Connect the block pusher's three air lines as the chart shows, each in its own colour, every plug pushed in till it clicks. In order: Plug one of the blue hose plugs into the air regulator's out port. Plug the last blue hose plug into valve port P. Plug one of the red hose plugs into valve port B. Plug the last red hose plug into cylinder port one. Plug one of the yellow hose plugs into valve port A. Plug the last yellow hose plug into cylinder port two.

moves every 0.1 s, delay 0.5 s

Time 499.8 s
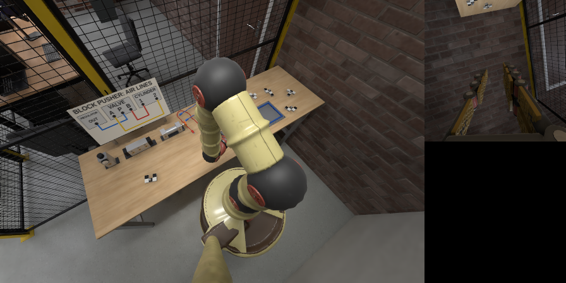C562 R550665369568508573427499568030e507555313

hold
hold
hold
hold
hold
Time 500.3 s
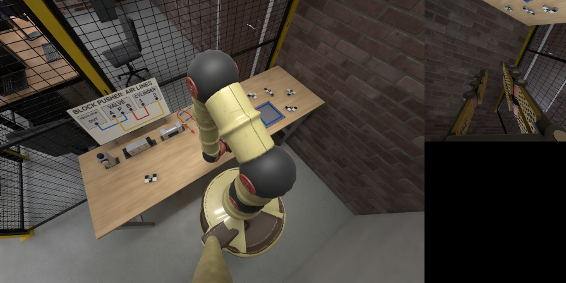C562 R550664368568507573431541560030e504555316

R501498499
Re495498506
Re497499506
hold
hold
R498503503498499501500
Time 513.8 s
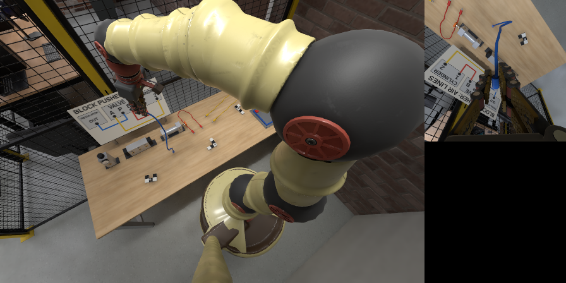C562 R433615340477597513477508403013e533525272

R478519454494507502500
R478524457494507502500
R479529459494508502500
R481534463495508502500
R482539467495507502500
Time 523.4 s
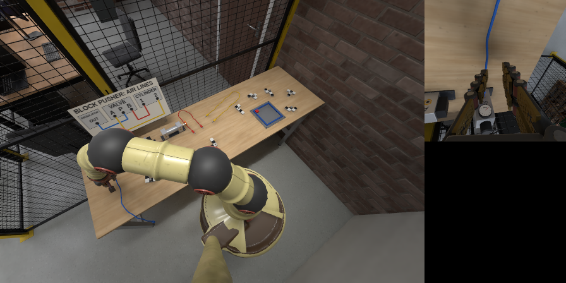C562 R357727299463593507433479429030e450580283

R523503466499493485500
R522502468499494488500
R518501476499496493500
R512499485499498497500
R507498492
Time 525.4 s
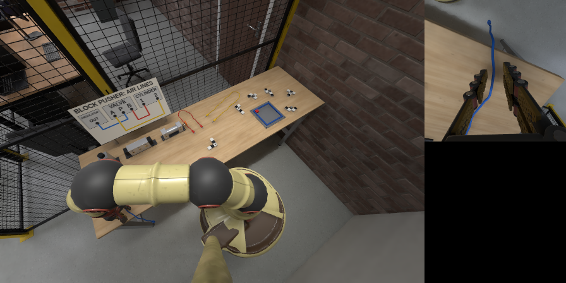C562 R381743264490599499446494416030e446585267

hold
hold
hold
hold
hold
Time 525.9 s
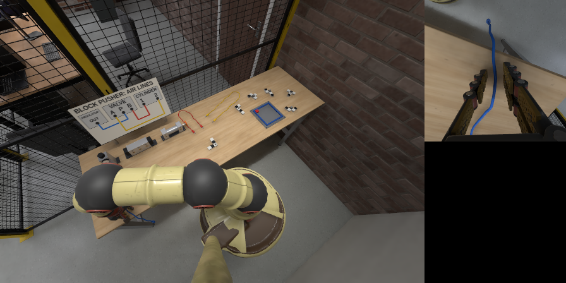C562 R381749264490599500445494417027e444590267

hold
R500495501
R499490503
R498482505499500500500
R496475508499500499500
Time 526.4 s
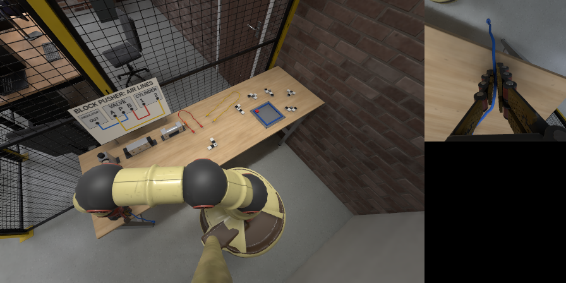C562 R381749264490599500445494417005e444590267

R493467512498500497500
R492461514498500496500
R490456515497500496500
R491456515497500495500
R490455515497500494500
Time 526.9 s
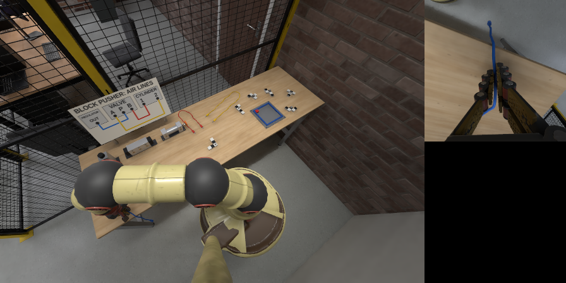C562 R380743267490599499445493417004e446586269

R491456515497500494500
R490456516497500495500
R491456515497500496500
R489457516498500497500
R488458517
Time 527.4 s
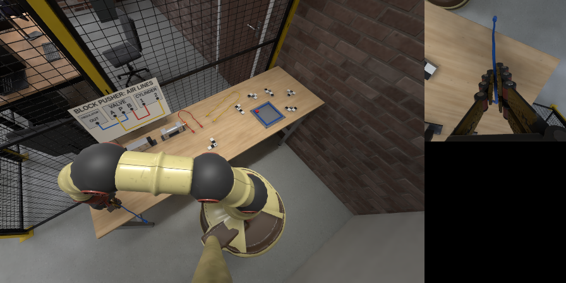C562 R374721274498600493444494417004e449576276

R484460518500500501500
R481463519501499503500
R477468521503499505500
R473473523503499507500
R468479524503499508500
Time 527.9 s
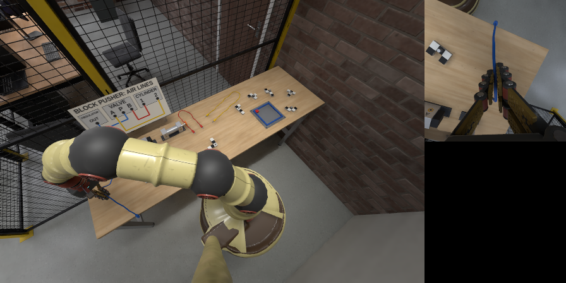C562 R368698283505599489444493417004e452569281

R465484525504499508500
R463492524504499509500
R463499522504499509500
R463508519504499509500
R465516514504499509500
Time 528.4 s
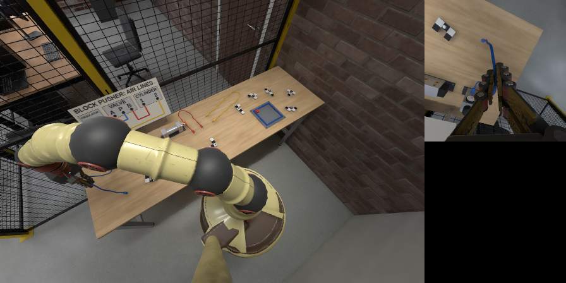C562 R353683295496600492446491416004e451568285

R475527504504499509500
R486535493504499509500
R499538483504499508500
R508538477503499507500
R513537475502500505500
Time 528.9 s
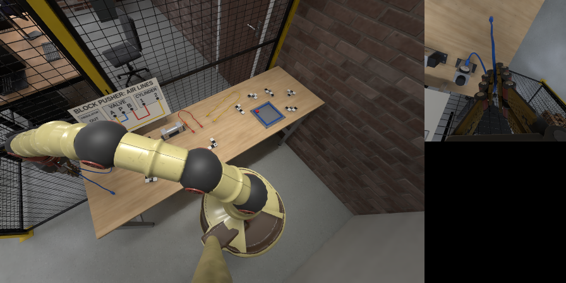C562 R333686306482598499449490414004e443580289

R516536475501500503500
R516536475501500503500
R516535475502500504500
R517534475503500505500
R517533474503500506500
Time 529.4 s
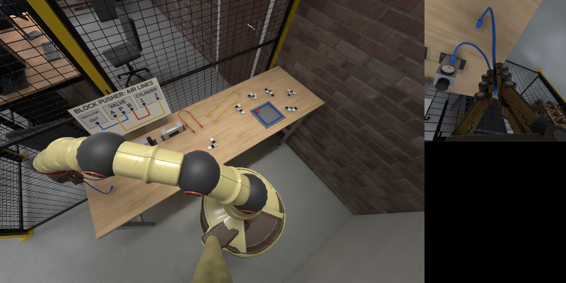C562 R331706298470595504452488413004e442585284

R517533474503501506500
R516533475503501505500
R514531477502500504500
R513526480501500504500
R511519485501500503500
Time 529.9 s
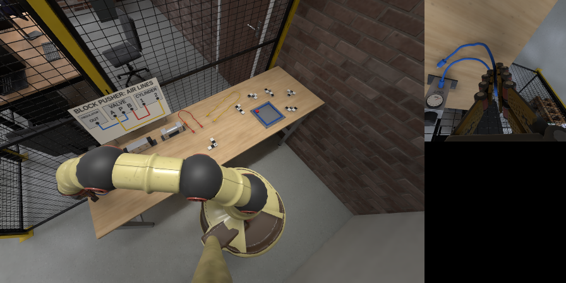C562 R339726285463592508453488413004e442589276

R510515489
R507511491
R506509492
R505506494500500501500
R504503497
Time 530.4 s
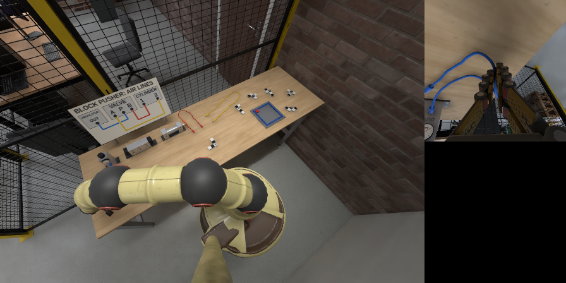C562 R345742274456589512453489413004e446601269

hold
hold
hold
hold
hold
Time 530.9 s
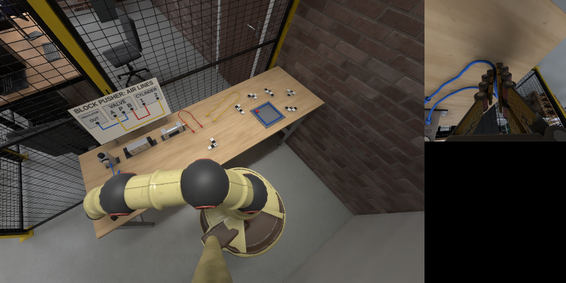C562 R347747270455589512453488412004e448606267

R502495502500501500500
R501490505
R500482510498504500500
R498475515495507499500
R497471521494510499500
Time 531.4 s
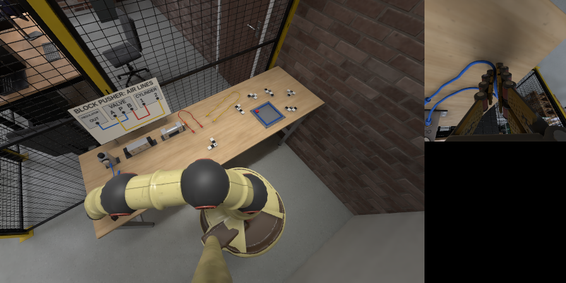C562 R347747270455589512453488412004e447606267

R496471525493512499500
R496477531493512499500
R496486534493512499500
R498505533493513498500
R498519529493513499500
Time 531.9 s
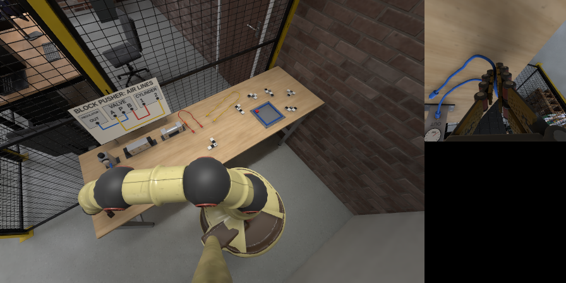C562 R346738277457590511445484418004e446597271

R500527522494512499500
R500526516495510500500
R502519509497506500500
R503512505499503500500
R502506503
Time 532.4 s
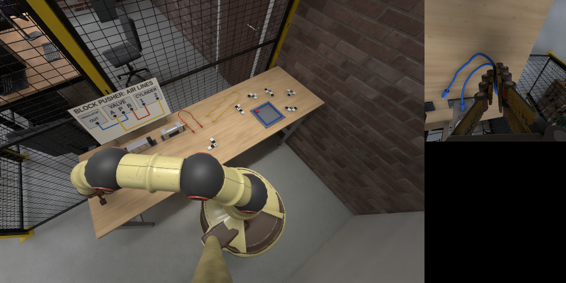C562 R343736293462592508427476436004e441595281

R502503502
hold
hold
hold
R504498497
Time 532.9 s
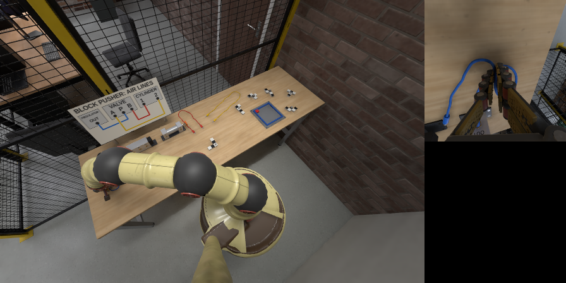C562 R343747299464593508420473446004e438603284

R508497494
R513496490500499500500
R519495485501497500500
R524496480502496500500
R528497477502496500500
R529498476502495499500
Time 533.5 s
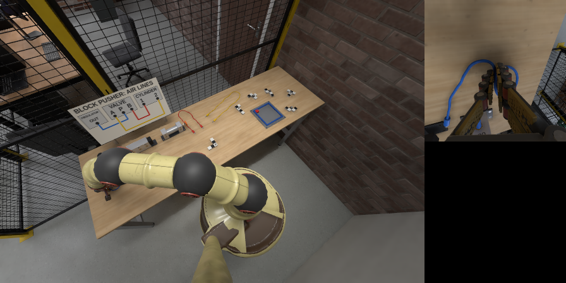C562 R344747298464593508420473446004e439603284

R529499476501495499500
R526501479501496499500
R522502482501497499500
R516501487501498500500
R512500491500499500500
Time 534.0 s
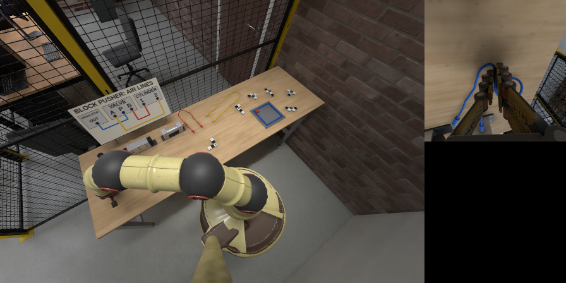C562 R357746288463593508425475439004e445596278

R508500495
R504499497
hold
hold
hold
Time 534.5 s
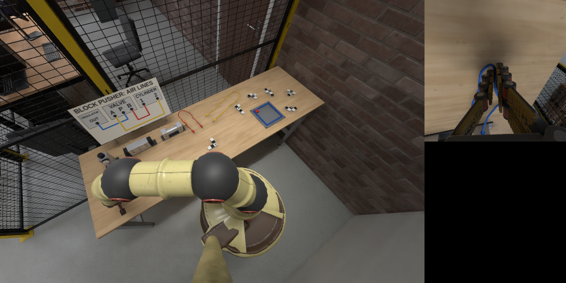C562 R366747280463593508428477435004e452596274

hold
R502498500500500500526
hold
hold
R502499499
hold
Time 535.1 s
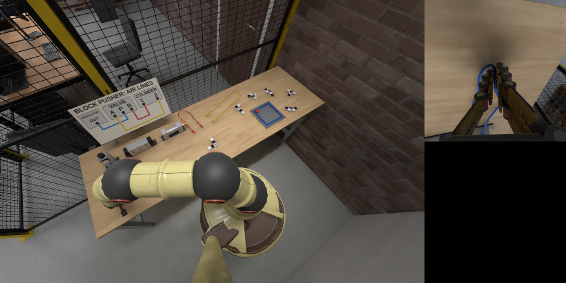C562 R367747279463593507428477435004e452596273

hold
hold
R502498500
hold
hold
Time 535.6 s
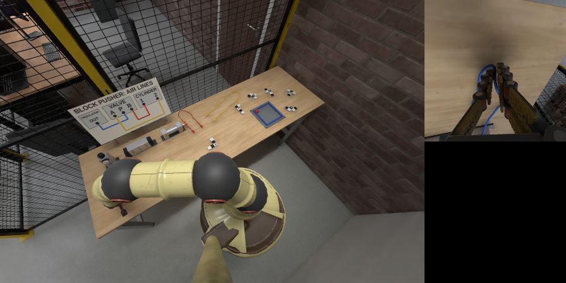C562 R367747279463593507428477435013e452596273

hold
hold
R502496499
R504491499
R507484499
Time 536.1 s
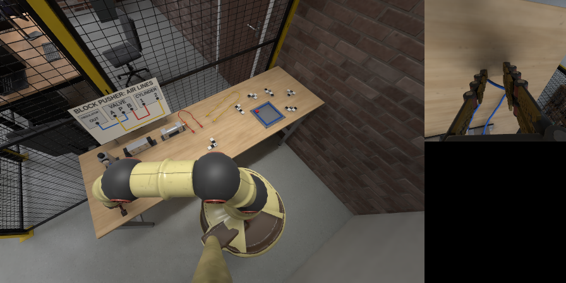C562 R367747279464593507428477435030e452596273

R510475499
R512468501500501500500
R508467514499503498500
R501472530498506497500
R492486543498508496500
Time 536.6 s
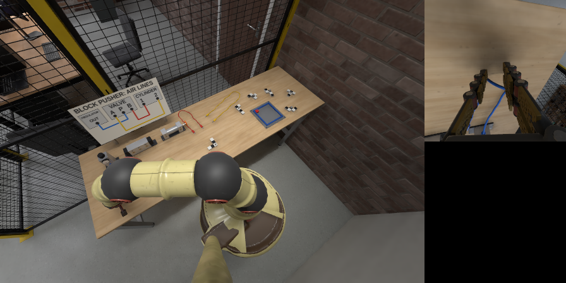C562 R368744279463593507428477435030e454593273

R485497549498509496500
R483502550499509497500
R483501550500509498500
R485500549500509497500
R484499549501509496500
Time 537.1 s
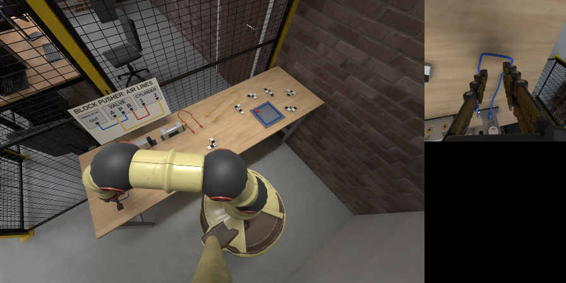C562 R368731290467594508422478441030e452580280

R485500545501508496500
R487501538501506496500
R492500526501504497500
R496498516
R499497508
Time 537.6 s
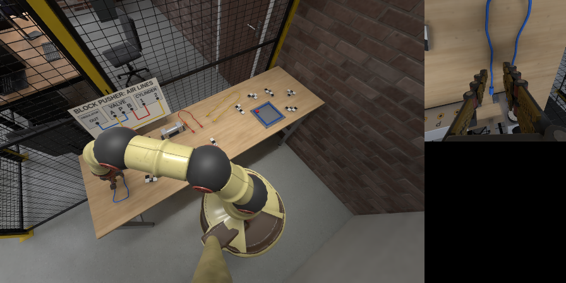C562 R359732317475596511412483455030e446588293

R501498503501500500500
hold
hold
R498503501501500499495
R495509503501500498500
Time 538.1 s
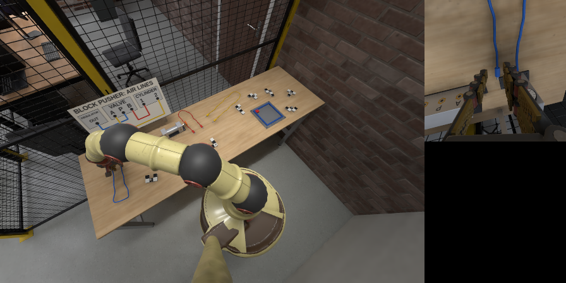C562 R355733329481597513409487461030e444594298

R490519505501501495500
R487526506501502493505
R489530506502501493500
R493528505502500496500
R498520504501500498500
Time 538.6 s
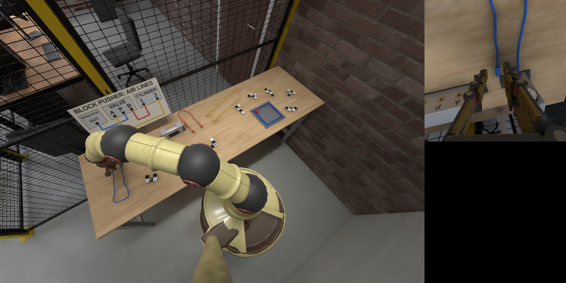C562 R353736330483597514409490461030e441598299

R501510502500500500481
R502504501
R503502500
R502502500
hold
